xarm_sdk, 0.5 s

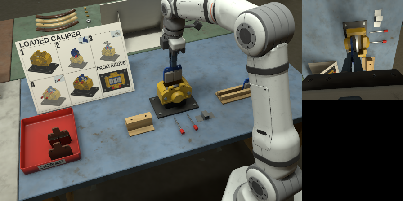R 484 -307 1024, 0 0 -100, -70 72 0, 4. Base. Camera 162 482 1661, 34 -63 -70, -90 -44 -4
arm.set_servo_cartesian([484.3, -306.5, 1023.8, -179.9, 0.0, -136.0])
arm.set_gripper_position(35)
base.move(0.0, 0.0, 0.0)

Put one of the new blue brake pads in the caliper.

arm.set_servo_cartesian([485.8, -308.4, 973.0, -179.5, 0.2, -136.0])
arm.set_gripper_position(4)
base.move(-0.1, 0.0, 0.0)
